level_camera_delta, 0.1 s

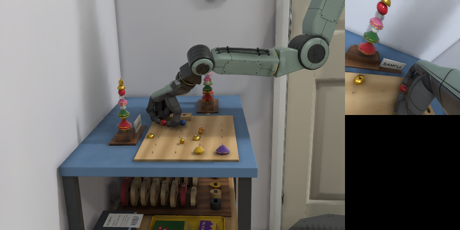R -44 389 1179, -5 100 4, -75 -7 65, 15, tips 22 33 129, 23 80 130, 8 53 89, -13 49 80. Base. Camera 1155, -1 29 96, 100 4 0

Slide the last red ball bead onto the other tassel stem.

R500501500500500500499t500501500i500499500m500500500r500500500 B500500500
